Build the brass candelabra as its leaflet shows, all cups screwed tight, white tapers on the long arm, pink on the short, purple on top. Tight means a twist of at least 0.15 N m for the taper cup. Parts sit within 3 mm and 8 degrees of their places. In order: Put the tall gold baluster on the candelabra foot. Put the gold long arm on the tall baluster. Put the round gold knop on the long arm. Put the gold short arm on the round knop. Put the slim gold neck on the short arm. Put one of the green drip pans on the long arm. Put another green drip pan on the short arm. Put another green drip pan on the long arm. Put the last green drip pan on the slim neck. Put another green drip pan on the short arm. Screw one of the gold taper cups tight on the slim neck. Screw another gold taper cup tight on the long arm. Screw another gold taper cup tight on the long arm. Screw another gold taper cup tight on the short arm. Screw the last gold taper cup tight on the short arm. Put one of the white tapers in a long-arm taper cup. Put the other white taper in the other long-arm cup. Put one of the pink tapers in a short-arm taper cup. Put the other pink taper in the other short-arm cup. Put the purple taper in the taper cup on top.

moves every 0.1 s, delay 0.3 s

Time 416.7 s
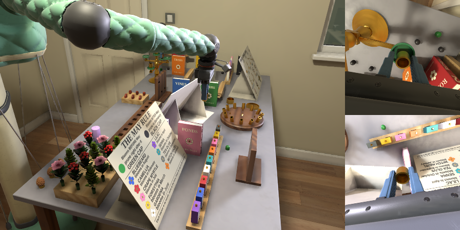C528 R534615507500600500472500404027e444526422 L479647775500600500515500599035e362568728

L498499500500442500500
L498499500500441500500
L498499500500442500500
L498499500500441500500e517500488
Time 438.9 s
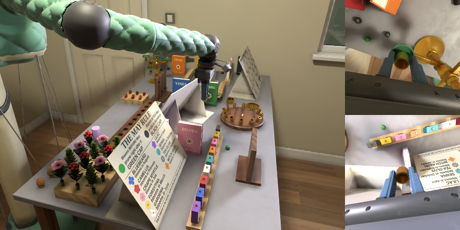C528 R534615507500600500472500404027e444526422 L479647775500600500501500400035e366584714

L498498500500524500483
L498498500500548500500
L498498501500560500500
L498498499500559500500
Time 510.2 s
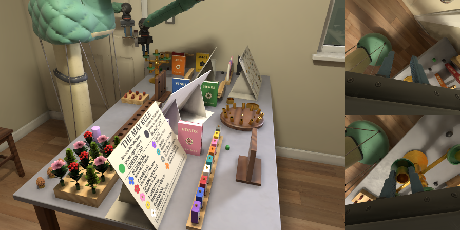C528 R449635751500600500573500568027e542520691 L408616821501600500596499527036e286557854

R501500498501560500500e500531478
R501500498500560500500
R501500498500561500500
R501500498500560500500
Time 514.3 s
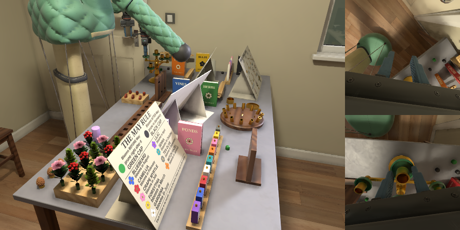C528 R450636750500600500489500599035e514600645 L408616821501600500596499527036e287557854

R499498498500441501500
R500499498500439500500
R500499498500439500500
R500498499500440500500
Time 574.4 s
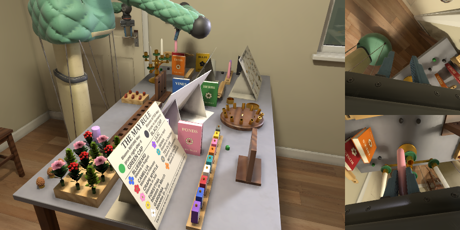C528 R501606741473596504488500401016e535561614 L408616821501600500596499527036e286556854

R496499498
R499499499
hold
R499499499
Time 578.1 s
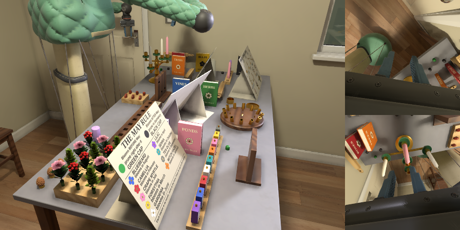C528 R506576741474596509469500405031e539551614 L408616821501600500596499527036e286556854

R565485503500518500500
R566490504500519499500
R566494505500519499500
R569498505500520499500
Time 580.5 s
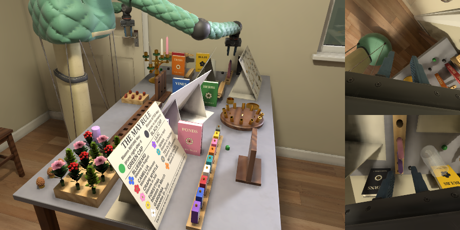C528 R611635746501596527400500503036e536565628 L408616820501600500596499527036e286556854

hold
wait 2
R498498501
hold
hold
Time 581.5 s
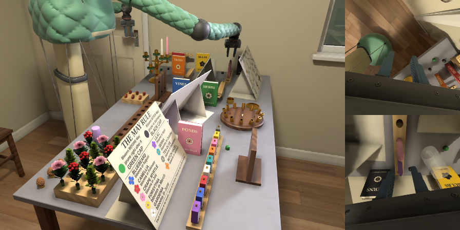C528 R610637747501596527400500503036e535567629 L408616821501600500596499527036e286556854

R499544498
R499539500
R499529500
R499517500
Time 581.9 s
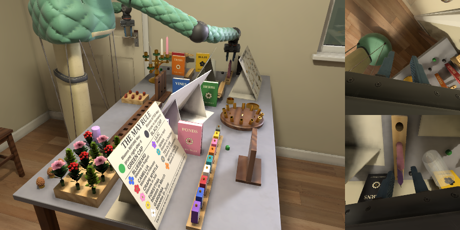C528 R610650746501596527400500503036e533572632 L408616820501600500596499527036e286556854

R498509500
R499502499
hold
hold
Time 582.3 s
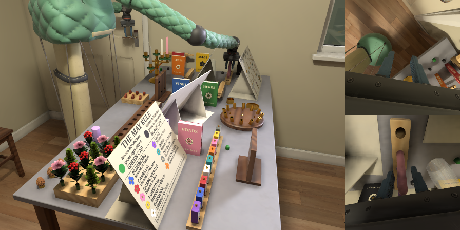C528 R610662746501596527400500503036e531576635 L408616821501600500596499527036e286556854

R500498500501500500472
hold
hold
hold
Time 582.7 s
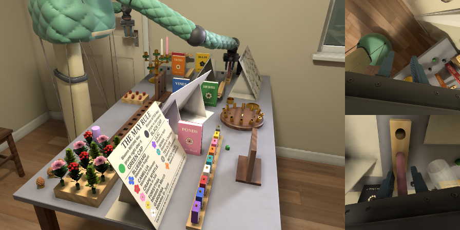C528 R610663746501596527400500503036e531576635 L408616820501600500596499527036e286556854

hold
hold
R498486499
R498472499
R498454499500500500500
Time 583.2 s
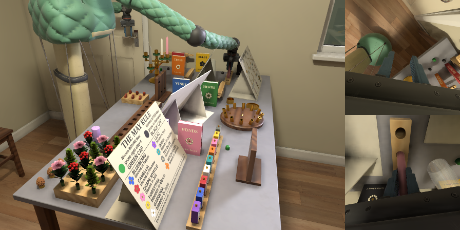C528 R610663746501596528400500503016e531576635 L408616820501600500596499527036e286556854

R498442500
R498433500500498500500
R497432500500496500500
R496431500500493500500
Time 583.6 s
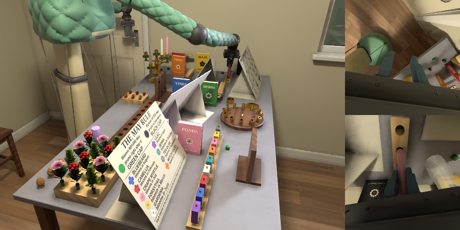C528 R610650746501596528400501503016e534570630 L408616820501600500596499527036e286556854

R493432501500490501500
R486433500500487501500
R479436499500485500500
R472437500500485500500
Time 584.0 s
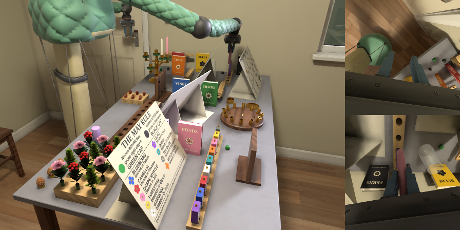C528 R609622746500596528400501496016e538559625 L408616820501600500596499527036e286556854

R465439502500484501500
R459445502500483501500
R451451503499482500500
R445458502499481500500
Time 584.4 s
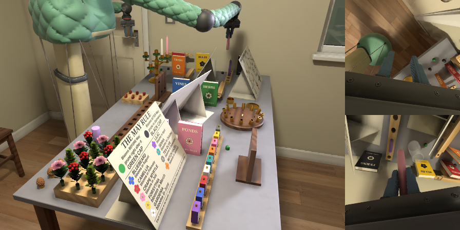C528 R600596747494596527403501476016e540550620 L408616820501600500596499527036e286556854

R440466503500481501500
R437475503500481501500
R434481502500480501500
R433488501500480501500
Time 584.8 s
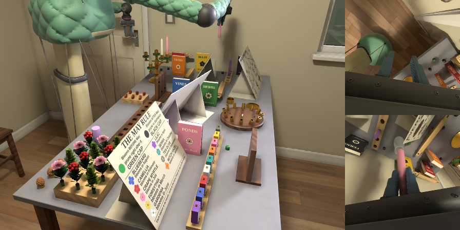C528 R579577748488596524413501452016e541545617 L408616820501600500596499527036e286556854

R432493501500480501500
R431496501500480501500
R430497501500479501500
R430498501500479501500
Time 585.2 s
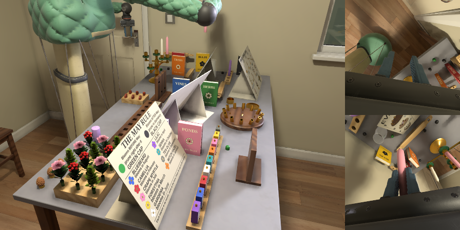C528 R556571749482596521427501432016e541545616 L408616820501600500596499527036e286556854

R430499502499479501500
R429501502499480500500
R428504502500480500500
R428506502500481501500
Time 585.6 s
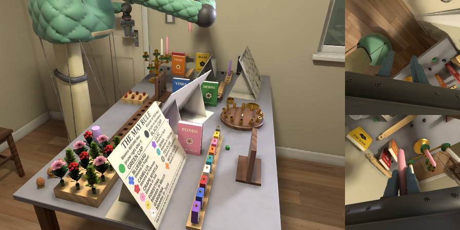C528 R525570750476596514452501412016e541548620 L408616821501600500596499527036e286556854

R429507501500481501500
R431511501500482501500
R434515501500483501500
R437522502500483501500
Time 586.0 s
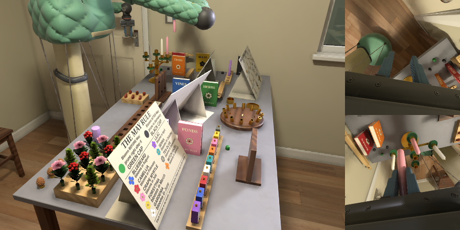C528 R496572751474596506478500402016e541554632 L408616821501600500596499527036e286556854

R442529503500485500500
R452536501500487500500
R462542499500488500500
R476541498500490501500
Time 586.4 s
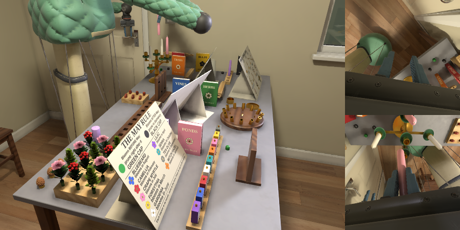C528 R472579752473596500500500400016e539561643 L408616821501600500596499527036e286556854

R486537498500492501500
R493529497501495500500
R497520497501497499500
R500509498
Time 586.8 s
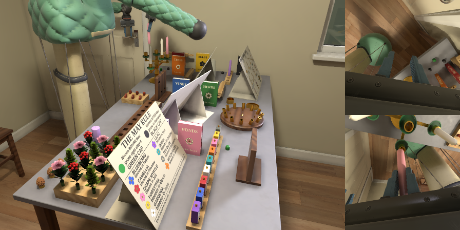C528 R455595753473596495518500402016e534572651 L408616821501600500596499527036e286556854

R500502499
hold
R500499498
hold
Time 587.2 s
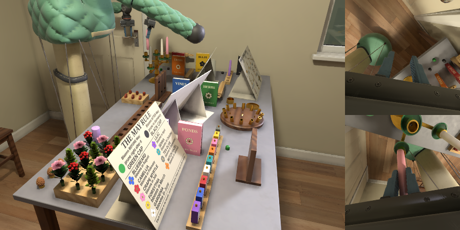C528 R453605753474596494523500403016e532576650 L408616821501600500596499527036e286556854

hold
hold
R501499497
hold
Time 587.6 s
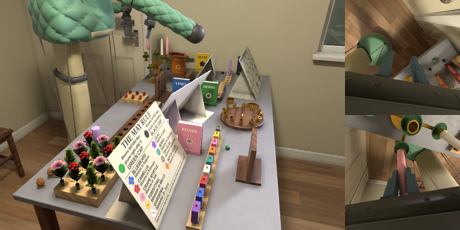C528 R453605753474596494523500403016e532576650 L408616821501600500596499527036e286556854

hold
R500499498
hold
R498499498
R492500496
R488502494
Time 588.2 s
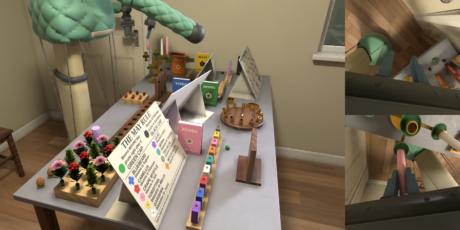C528 R454605752474596494523500403016e532575649 L408616821501600500596499527036e286556854

R489504495
R493505497
R497506498500500501500
R499506498
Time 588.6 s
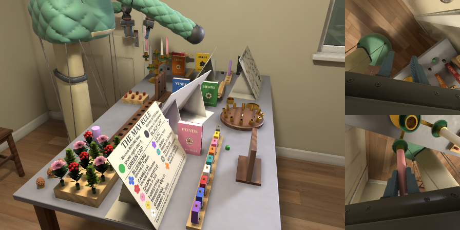C528 R451606751474596494523500403016e531576650 L408616821501600500596499527036e286556854

R500505498
R500504498
R500504499
R499504499
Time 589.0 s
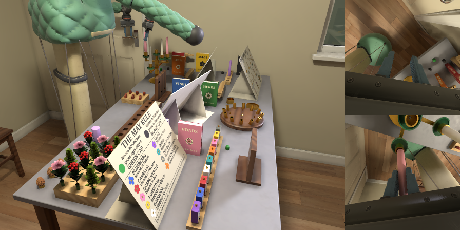C528 R449609751473596494523500403016e530578649 L408616821501600500596499527036e286556854

hold
hold
hold
hold
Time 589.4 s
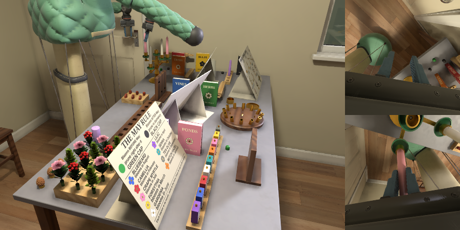C528 R449611751473596494523500403016e530579649 L408616821501600500596499527036e286556854

hold
hold
R499499498
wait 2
R499504498
R499510498
R499511498
R499507498500500500515
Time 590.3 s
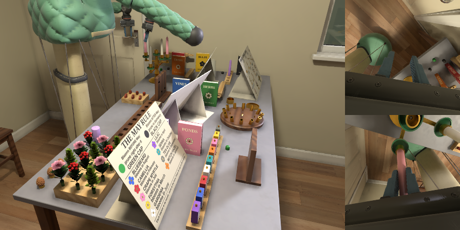C528 R449611751473596494523500403016e530579649 L408616821501600500596499527036e286556854

R499503498
hold
hold
R500497498
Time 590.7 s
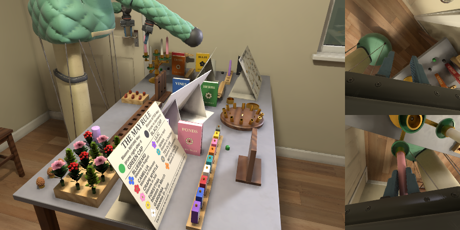C528 R449615751474596495523501403016e529581648 L408616821501600500596499527036e286556854

R501487498
R501474499
R502461500
R504454499
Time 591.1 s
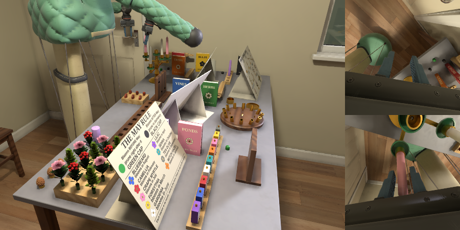C528 R449615751474596494523500403031e529581648 L408616821501600500596499527036e286556854

R517458500
R531470501
R547484500
R560493500500500499500
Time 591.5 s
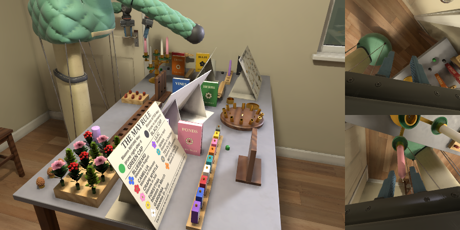C528 R450601751474596494523501403031e532575652 L408616821501600500596499527036e286556854

R565499500500500498500
R565499501501500497500
R565499502501500496500
R566499502501500495505
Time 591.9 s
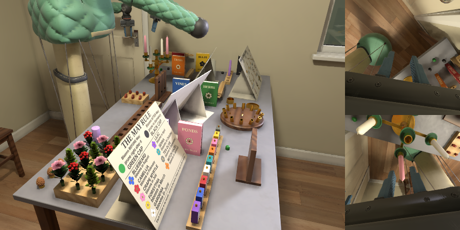C528 R468593752474596494523500403031e537566644 L408616821501600500596499527036e286556854

R566499502501500495500
R566499502501500495500
R567499503501500495500
R565499503501500495500
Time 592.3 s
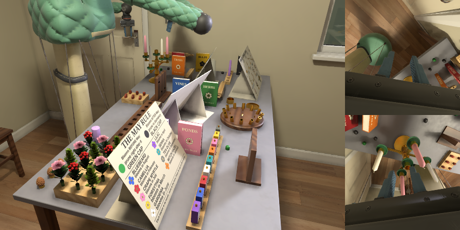C528 R499593753479598495523500403036e540557633 L408616821501600500596499527036e286556854

R567498503502500495500
R567497503502500495500
R568498503501500495500
R566499503501500495500
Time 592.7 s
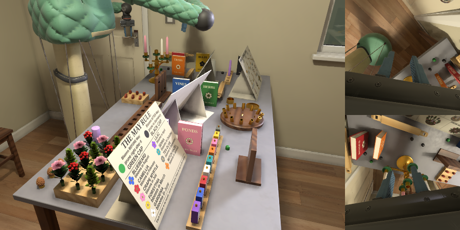C528 R523593755484599496523500403036e541553631 L408616821501600500596499527036e286556854

R565499502501500495500
R564499501501500495500
R562499502501500495500
R564499503502500495500
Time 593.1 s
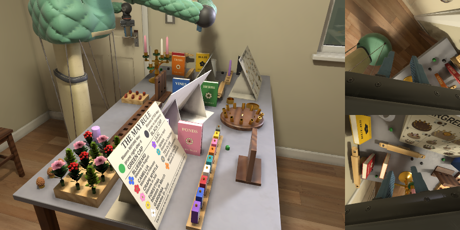C528 R556593756491600498523500403036e543548632 L408616821501600500596499527036e286556854

R564499504501500496500
R566499504501500496500
R561501505
R556504504
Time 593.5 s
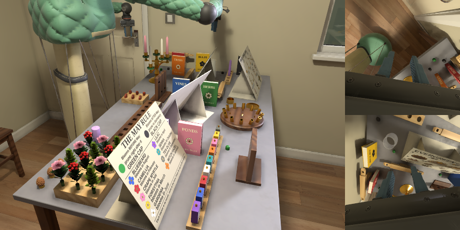C528 R583593757496600499523500403036e545545637 L408616821501600500596499527036e286556854

R543516504500500498500
R529530503
R513546501
R503556500
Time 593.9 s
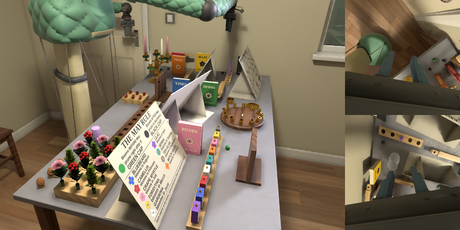C528 R608594759498600500523500403036e545543648 L408616821501600500596499527036e286556854

R498559500e490529521
R499558499
R499550500
R499541500
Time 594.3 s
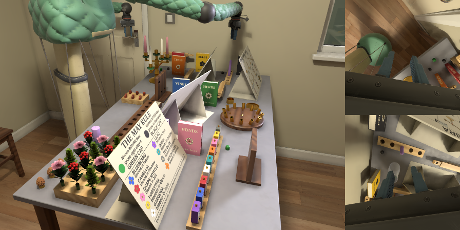C528 R614614759499600499523500403036e543551653 L408616821501600500596499527036e286556854

R499529500
R498517500
R498509499
hold
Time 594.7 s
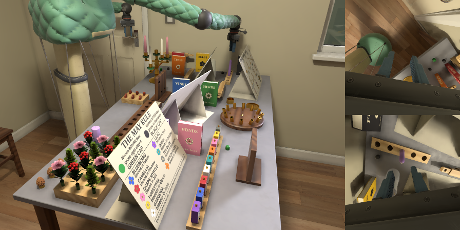C528 R614634759500600499523500403036e540558657 L408616821501600500596499527036e286556854

hold
hold
hold
hold
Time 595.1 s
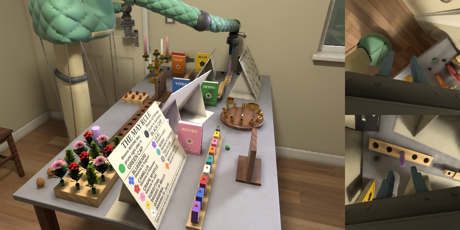C528 R614638759500600500523500403036e540559657 L408616821501600500596499527036e286556854

R499498500
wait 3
R499513498
R500528498
R499541499
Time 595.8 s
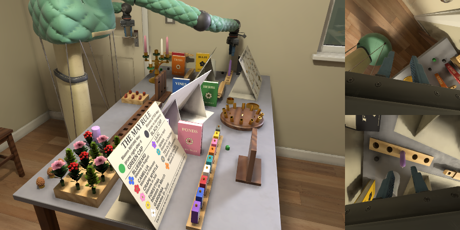C528 R614638760500600500523500403036e540559658 L408616821501600500596499527036e286556854

R499543501
R499539499
R499528498
R500516497
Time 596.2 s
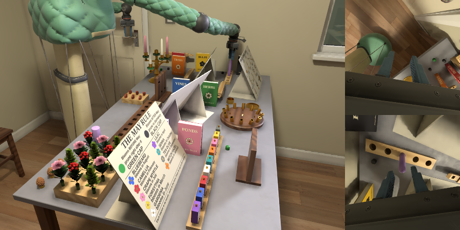C528 R614648760500600500523500403036e538563661 L408616821501600500596499527036e286556854

R499509498
R499503499
hold
hold
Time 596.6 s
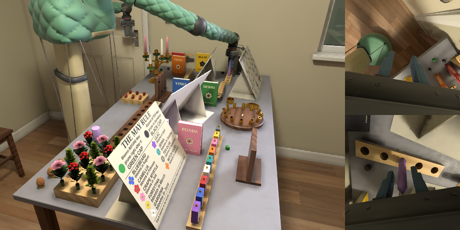C528 R614662759500600500523500403036e535568667 L408616821501600500596499527036e286556854

R499499499501500500472
hold
R499498498
hold
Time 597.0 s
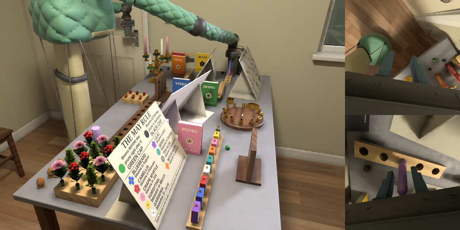C528 R614663760500600500523500403036e534568667 L408616821501600500596499527036e286556854

hold
hold
hold
hold
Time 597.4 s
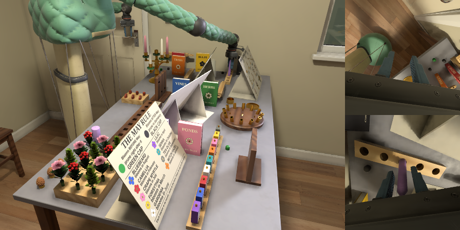C528 R614663759500600500523500403035e534568666 L408616821501600500596499527036e286556854

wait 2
R500486498
R500472498
R500456498500500500500
R499447500
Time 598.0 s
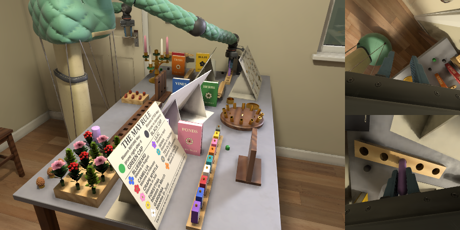C528 R614663759500600500523500403016e534568667 L408616821501600500596499527036e286556854

R499437500e508481497
R497432500
R497432499
R498431499
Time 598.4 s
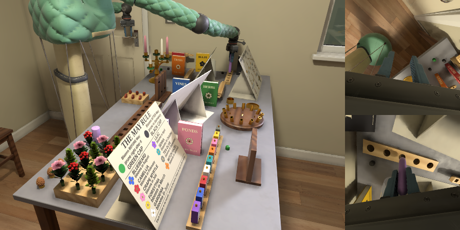C528 R614648759500600500523500403016e538562660 L408616821501600500596499527036e286556854

R498431498
R496434498
R492434499
R488435500
